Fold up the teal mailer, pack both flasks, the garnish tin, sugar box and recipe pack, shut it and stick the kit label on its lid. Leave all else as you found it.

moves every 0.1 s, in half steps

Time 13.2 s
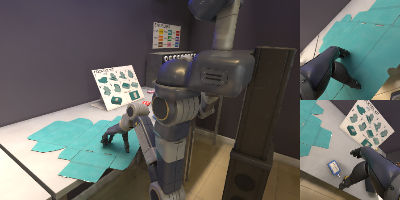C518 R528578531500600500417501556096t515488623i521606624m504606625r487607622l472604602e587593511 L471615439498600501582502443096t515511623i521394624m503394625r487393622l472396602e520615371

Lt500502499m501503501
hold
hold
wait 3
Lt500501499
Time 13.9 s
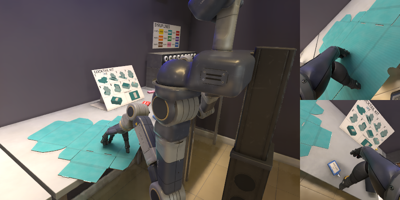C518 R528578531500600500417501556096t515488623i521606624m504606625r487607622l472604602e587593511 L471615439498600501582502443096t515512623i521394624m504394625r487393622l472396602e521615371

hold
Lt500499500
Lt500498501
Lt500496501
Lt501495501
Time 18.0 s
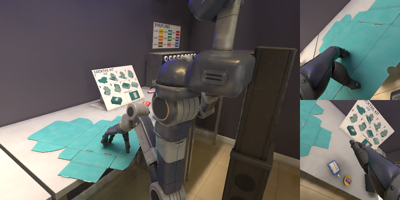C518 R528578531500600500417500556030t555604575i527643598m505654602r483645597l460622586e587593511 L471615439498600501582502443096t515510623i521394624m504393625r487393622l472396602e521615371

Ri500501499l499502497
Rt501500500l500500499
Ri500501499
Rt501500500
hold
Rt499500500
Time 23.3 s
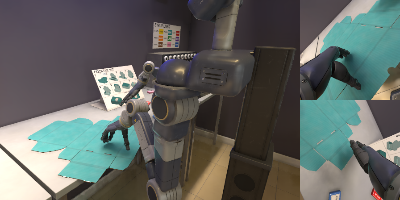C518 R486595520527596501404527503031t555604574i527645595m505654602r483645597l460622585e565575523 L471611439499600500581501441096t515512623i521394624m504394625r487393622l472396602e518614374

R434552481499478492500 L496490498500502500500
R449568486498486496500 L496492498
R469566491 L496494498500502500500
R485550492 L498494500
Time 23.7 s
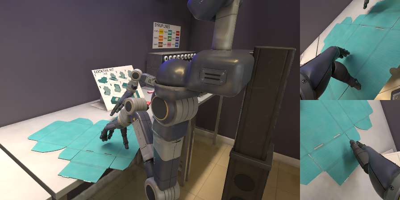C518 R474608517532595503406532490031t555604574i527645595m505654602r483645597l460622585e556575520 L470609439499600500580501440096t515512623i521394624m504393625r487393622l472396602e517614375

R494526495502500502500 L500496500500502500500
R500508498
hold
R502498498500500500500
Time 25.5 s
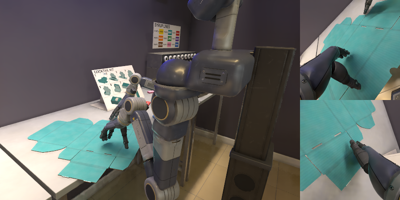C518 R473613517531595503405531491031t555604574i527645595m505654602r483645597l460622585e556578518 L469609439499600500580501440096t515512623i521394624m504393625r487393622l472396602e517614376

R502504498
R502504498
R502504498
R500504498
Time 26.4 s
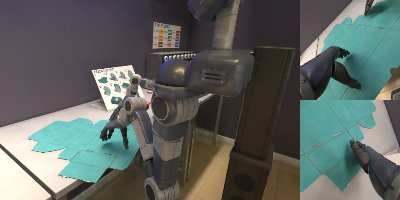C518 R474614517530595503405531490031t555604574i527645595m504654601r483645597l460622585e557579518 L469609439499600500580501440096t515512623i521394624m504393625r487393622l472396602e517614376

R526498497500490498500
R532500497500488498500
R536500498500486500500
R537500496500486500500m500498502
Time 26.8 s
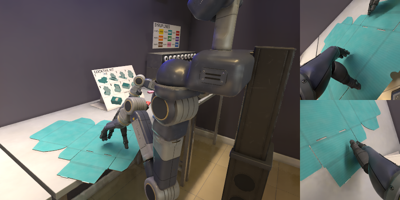C518 R480615517530595506407530481031t555604574i527645595m504654601r483645597l460622585e562581518 L469609439499600500580501440096t515512623i521394624m504393625r487393622l472396602e517614376

R537500496500486498500
R537500496500486498500
R536500498500484498500
R537500496500484498500m501498503
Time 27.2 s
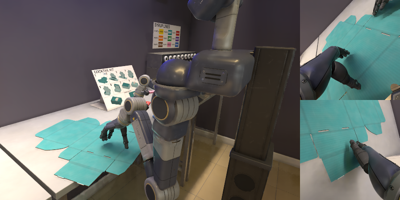C518 R488615517529595510409531471031t555604574i527645595m503654601r483645597l460622585e568583518 L469609439499600500580501440096t515512623i521394624m504393625r487393622l472396602e517614376

R537500496500486498500m502498503
R537500496500486498500m502497503
R537500496500484498500m502497503
R535500496500484498500m502497503
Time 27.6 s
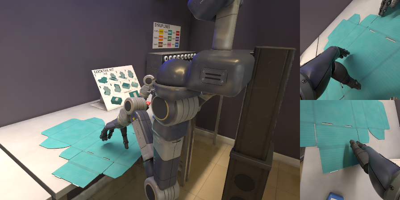C518 R496615517528595513413531461031t555604574i527645595m504654601r483645597l460622585e574585517 L470609439499600500580501440096t515512623i521394624m504393625r487393622l472396602e517614376

R535500496500484498500
R535500496500484498500
R535500496500484498500m502497504
R535500496500484498500
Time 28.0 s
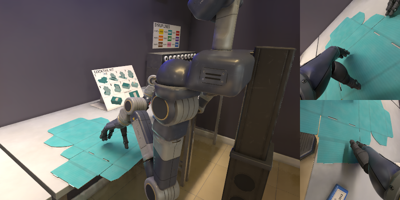C518 R503615516526595516418531451031t555604574i527645595m504654601r483645597l460622585e579587516 L470609439499600500580501440096t515512623i521394624m504393625r487393622l472396602e517614376

R535500496500486498500
R533500495500486498500
R526500497500488498500
R519500496500490498500
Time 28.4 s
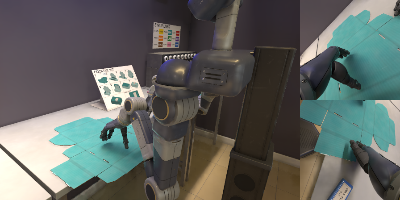C518 R509615516524595518423530443031t555604574i527645595m504654602r483645597l460622585e584588515 L470609439499600500580501440096t515512623i521394624m504393625r487393622l472396602e517614376

R510500497m503497503
hold
hold
R495500508498496502500 L500500498
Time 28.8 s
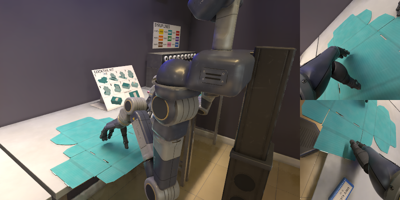C518 R510615516524595519425530442031t555604574i527645595m505653602r483645597l460622585e585589515 L469609439499600500580501440096t515512623i521394624m504393625r487393622l472396602e517614376

R490498517495494506500 L500502498
R485498529491492511500 L500504496502500500500
R482500534486490517500m499500500 L500506496
R483508530484490518500m498502498 L502506496502500502500
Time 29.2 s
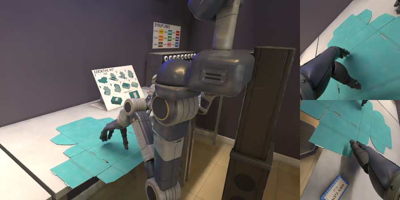C518 R507615521515598512426520435030t555604574i527645595m507651604r483645597l460622585e584588515 L469610439499600501580502440096t515512623i521394624m504393625r487393622l472396602e518614375

R484516522482492518500 L502504496502500502500
R482520518482492518500 L502504496
R480522516484492518500m499501499 L500504496502500502500
R480522514482492518500 L500504496
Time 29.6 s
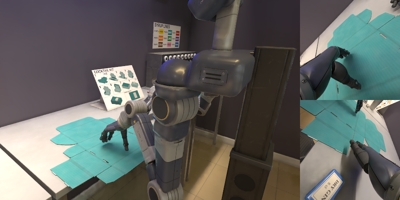C518 R502619526501600499430500429031t555604574i527645595m505653602r483645597l460622585e582589514 L470611439497600502580503440096t515512623i521394624m504393625r487393622l472396602e519614372

R480522514482494518500 L500504496502502502500
R480522514482494518500 L500506496
R481520512482492518500 L500506496502500502500
R479520512484492518500 L500504496
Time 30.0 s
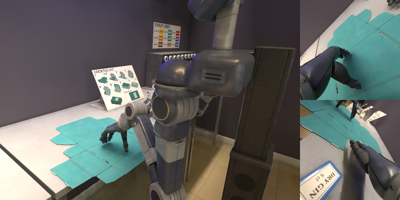C518 R497624528488598484435480427031t555604574i527645595m504654602r483645597l460622585e578590514 L469612438496600503579505439096t515512623i521394624m504393625r487393622l472396602e521614370

R479520510484494516500 L502504496502500502500
R485526506489496511500
R492528503493498507500 L502502496
R496518500498498504500 L500504496502500500500
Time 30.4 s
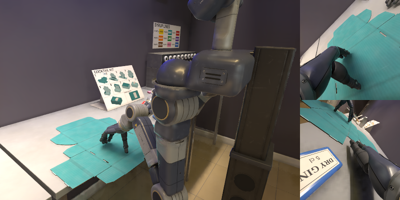C518 R493630530480595475440467427031t555604574i527645595m504654602r483645597l460622585e573589514 L470613438495600503579506439096t515512623i521394624m504393625r487393622l472396602e522614369

L500506498
L502502496504500502500
L504498496503500506500
L502498496505500509500
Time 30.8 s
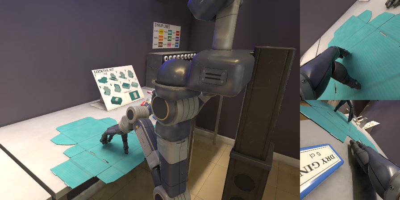C518 R493630530479594474440467427031t555604574i527645595m504654602r483645597l460622585e572589514 L470614438493600505579509439096t515512623i521394624m504393625r487393622l472396602e524614366

L502498496505502507500
L502498496505500507500
L502500496507500509500
L504500496507500509500
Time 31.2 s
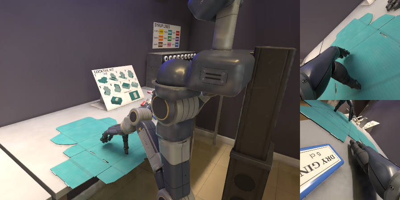C518 R493630530479594474440467427031t555604574i527645595m504654602r483645597l460622585e572589514 L470613438487599510578516440096t515513623i521394624m504393625r487393622l472396602e527613362

L504500496507500507500
L504500496507500507500
L503502494505500509500
L502500496505500509500
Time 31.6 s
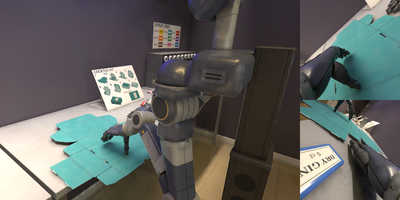C518 R493630530479594474440467427031t555604574i527645595m504654602r483645597l460622585e572589514 L470613438482597514577523440096t515512623i521394624m504393625r487393622l472396602e530612358

L504500496507500509500
L504500496507500509500
L504502496507500507500
L502502496505500507500
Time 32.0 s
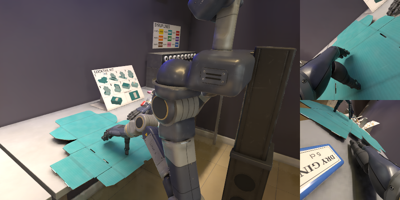C518 R493630530479594475440467427031t555604574i527645595m504654602r483645597l460622585e572589514 L471612437477596518576529442096t515512623i521394624m504393625r487393622l472396602e533611353

L500502496504500504500t500500499
hold
L500502498502500502500t502500500
Lt499498500
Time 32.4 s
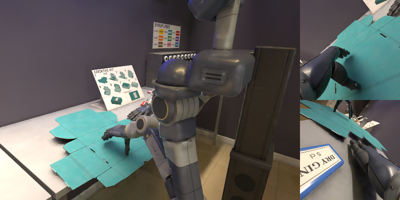C518 R493630530479594475440467427031t555604574i527645595m504654602r483645597l460622585e572589514 L471612437475595519575532442096t515513622i521394624m504393625r487393622l472396602e534610351

Lt500496501
Lt502496501
Lt503494502
Lt503493502
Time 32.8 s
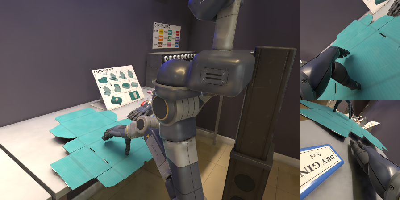C518 R493630530479594475440467427031t555604574i527645595m504654602r483645597l460622585e572589514 L471612437475595519575532442096t515512622i521394624m504393625r487393622l472396602e535610351

Lt503493502
Lt503495501
Lt503497500
hold
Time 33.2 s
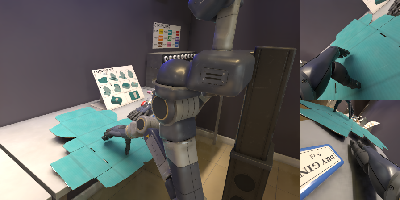C518 R493630530479594475440467427031t555604574i527645595m504654602r483645597l460622585e572589514 L471612437475595519575532442096t517509623i521394624m504393625r487393622l472396602e535610351

Lt502498500
hold
hold
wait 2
Lt501498501
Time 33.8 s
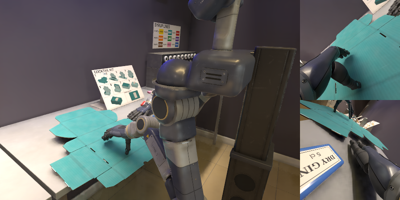C518 R493630530479594475440467427031t555604574i527645595m504654602r483645597l460622585e572589514 L471612437475595519575532442096t517510622i521394624m504393625r487393622l472396602e535610351

hold
hold
hold
hold
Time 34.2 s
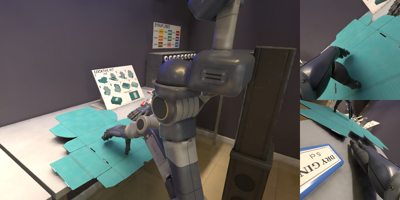C518 R493630530479594475440467427031t555604574i527645595m504654602r483645597l460622585e572589514 L471612437475595519575532442096t517510623i521394624m504393625r487393622l472396602e535610351

Lt500498500
hold
hold
hold
hold
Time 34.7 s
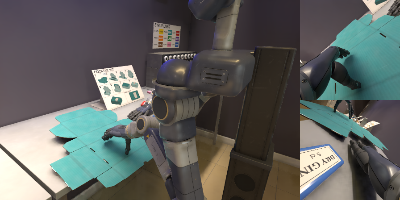C518 R493630530479594475440467427031t555604574i527645595m504654602r483645597l460622585e572589514 L471612437475595519575532442096t517509623i521394624m504393625r487393622l472396602e535610351

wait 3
Lt500498501
hold
hold
Lt499498500
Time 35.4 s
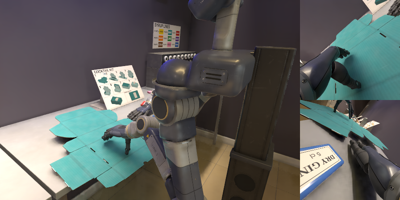C518 R493630530479594475440467427031t555604574i527645595m504654602r483645597l460622585e572589514 L471612437475595519575532442096t517510623i521394624m504393625r487393622l472396602e535610351

hold
hold
hold
hold
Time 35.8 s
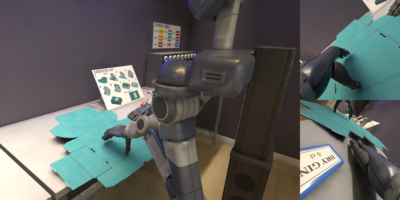C518 R493630530479594475440467427031t555604574i527645595m504654602r483645597l460622585e572589514 L471612437475595519575532442096t517509622i521394624m504393625r487393622l472396602e535610351

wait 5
Lt499498501
hold
hold
Lt498497500
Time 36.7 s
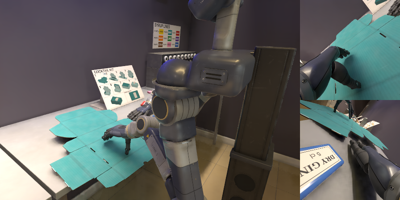C518 R493630530479594475440467427031t555604574i527645595m504654602r483645597l460622585e572589514 L471612437475595520575532442096t517509623i521394624m504393625r487393622l472396602e535610351

hold
hold
hold
hold
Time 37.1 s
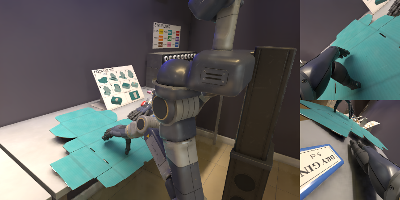C518 R493630530479594475440467427031t555604574i527645595m504654602r483645597l460622585e572589514 L471612437475595519575532442096t516509623i521394624m504393625r487393622l472396602e535610351

hold
hold
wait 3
Lt498498501
hold
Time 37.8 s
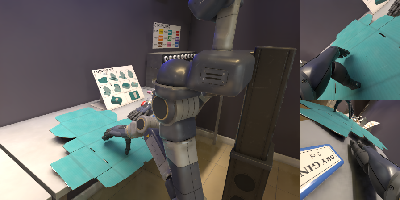C518 R493630530479594475440467427031t555604574i527645595m504654602r483645597l460622585e572589514 L471612437475595520575532442096t516509623i521394624m504393625r487393622l472396602e535610351

R499500494
R493500487
R484500480498500502500
R477500471496500504500
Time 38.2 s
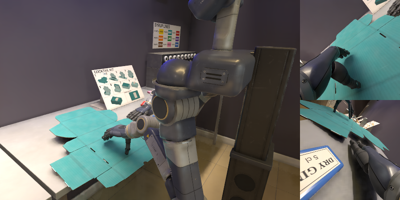C518 R491631528479594474441466427031t555604574i527645595m504654602r483645597l460622585e572590513 L471612437475595520575532442096t516509623i521394624m504393625r487393622l472396602e535610351

R474502465496500504500e495508493 Lt497498500
R474502465496500504500
R474502465496500504500
R472502465495502506500
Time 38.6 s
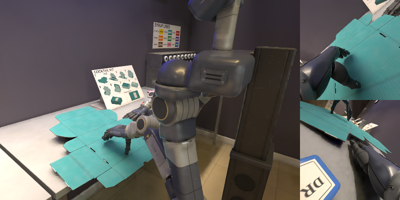C518 R485631521477593471442462428031t555604574i527645595m504654602r483645597l460622585e570592511 L471612437475595520575532442096t516509623i521394624m504393625r487393622l472396602e534610351

R474502465
R474500465498500502500
R472496465498500504500
R471494467495500506500
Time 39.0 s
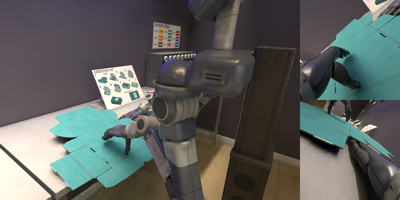C518 R479631513474591469442459429031t555604574i527645595m504654602r483645597l460622585e568594509 L471612437475595520575532442096t515509623i521394624m504393625r487393622l472396602e534610351

R471492467493500505500 L498504498
R469492471493500505500i500499501 L498504498498500500500
R473494475493500505500i501500500 L496506498494500495500
R480494480495500506500i500499500 L496506500495500493500
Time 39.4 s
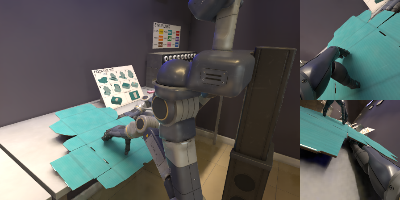C518 R472630507471589464444454432031t555604574i527645596m504654602r483645597l460622585e564595507 L471613437477596518576529442096t515509623i521394624m504393625r487393622l472396602e533611353

R487496487498500504500i500499501 L496504500493500491500
L498504500493500491500t499498500
L498504502493500491500
L498504500493500491500
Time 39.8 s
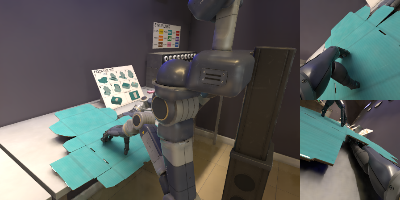C518 R471630505470588463444452432030t555604574i527643598m504654602r483645597l460622585e563595506 L470613437483598512578521440096t514508623i521394624m504393625r487393622l472396602e530613358

L498506500493500491500t501499501m501501500
L498506500493500489500
Ri501501498 L498508502493500489500
L498510502491502489500t501499500
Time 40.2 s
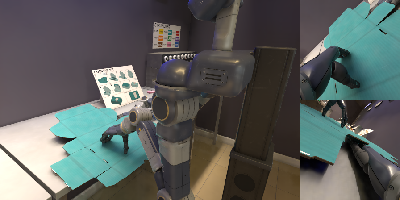C518 R471630506470588463444452432029t555604574i526642599m504653602r483645597l460622585e563595506 L470613438489599508579513440096t514508623i521394624m504394625r487393622l472396602e526614364

Ri501502497 L500512500491502489500
L500512500491500489500t502499500
Ri501504495 L500514500491500489500
Ri501505494 L500518500493500489500m500501502
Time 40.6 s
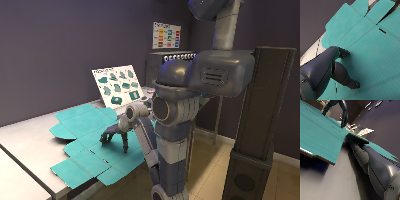C518 R471630506470588463444452432028t555604574i526640600m504653602r483645597l460622585e563595506 L469613438495600503579506439096t514509623i521394624m504394624r487393622l472396602e522614369

R500494498 L500518498495500491500
Ri502506493
Ri502507492 Lt503498501
hold
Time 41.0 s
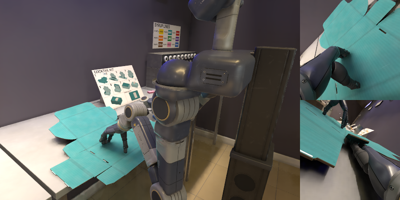C518 R471630505470588464444453432029t555604574i526641599m504653602r483645597l460622585e563595506 L469613438496600502579504439096t515509623i521394624m504394625r487393622l472396602e521615370

hold
Ri502506492
Lm500500501
hold
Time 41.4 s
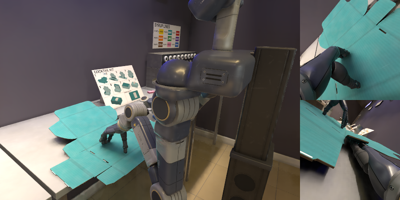C518 R471630505470588464444453432029t555604574i526642598m504653602r483645597l460622585e563595506 L469613438496600502579504439096t515509623i521394624m504394625r487393622l472396602e521615370

Ri502506492 Lm500499502
Lt503499500
Ri502506492
Ri502506492
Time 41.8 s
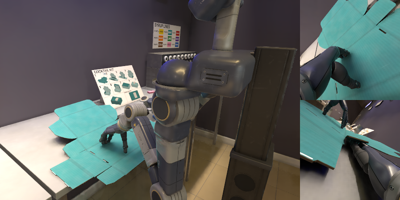C518 R471630505470588464444453432030t555604574i527643597m504653602r483645597l460622585e563595506 L469613438496600502579504439096t515509623i521394624m504394626r487393622l472396602e521615370

Lt503499500
Ri502506492 Lm499499500
hold
hold
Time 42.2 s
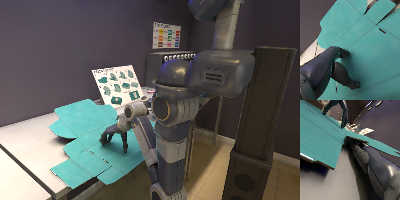C518 R471630505470588464444453432030t555604574i527643597m504653602r483645597l460622585e563595506 L469613438496600502579504439096t515509623i521394624m504394625r487393622l472396602e521615370

Ri502506492 Lt504499501
hold
hold
Ri502505493
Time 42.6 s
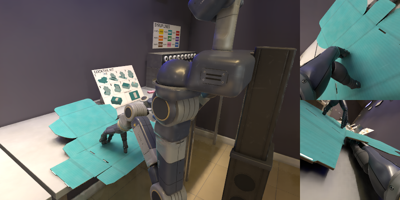C518 R471630506470588464444453432030t555604574i527645596m504653602r483645597l460622585e563595506 L469613438496600502579504439096t516509623i521394624m504394625r487393622l472396602e521615370

hold
Ri502504494 Lt503499500
hold
hold
Ri502505494 Lm500499501
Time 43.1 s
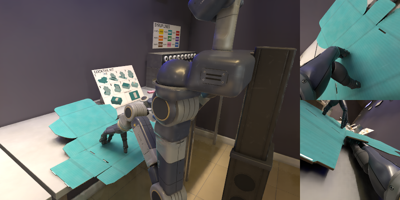C518 R471630506470588464444453432030t555604574i527644596m504653602r483645597l460622585e563595506 L469613438497600502579504439096t516509623i521394624m504393625r487393622l472396602e521615370

hold
hold
Rt499501500i502505493
Ri501504494
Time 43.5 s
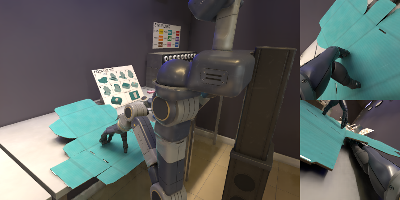C518 R471630506470588464444453432031t555604575i527645596m504653602r483645597l460622585e563595506 L469614438497600502579504439096t516509623i521394624m504394625r487393622l472396602e521615370

Rt500501499
Rt501500499i501505493
Rt502500499i501504494
Ri501504494
